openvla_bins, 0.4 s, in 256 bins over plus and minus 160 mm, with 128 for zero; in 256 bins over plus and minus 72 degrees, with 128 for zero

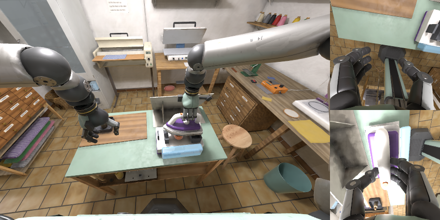R 115 26 583, 0 70 71, 5 71 -70, 22, tips 0 -21 145, 23 18 146, 0 18 146, -23 18 146. L -253 102 470, 0 70 71, 98 -14 13, 64, tips 0 42 145, 23 -40 146, 0 -40 147, -23 -40 147. Base. Camera 706, 0 -70 -71

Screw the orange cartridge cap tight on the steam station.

119 141 141 128 125 125 14 128 128 128 128 128 128 128 128 128 128 128 128 128 128 128 128 128 128 129 128 128 128 128 128 128 128 128 128 128 128 128 128 128 128
